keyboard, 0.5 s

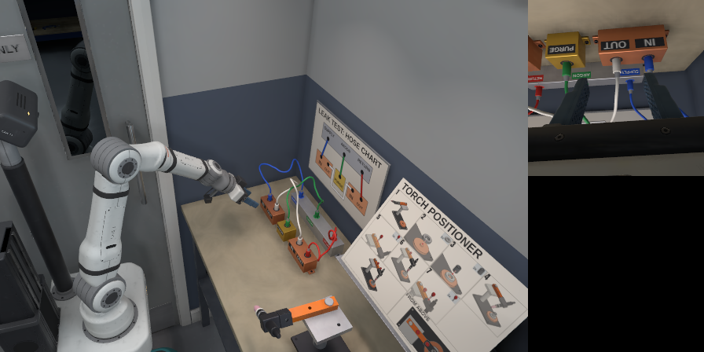R -10 996 1126, 62 73 28, -42 1 91, 60. Camera 1975, 2 62 78, 100 -4 0

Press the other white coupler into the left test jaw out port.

> d21 f13 w9
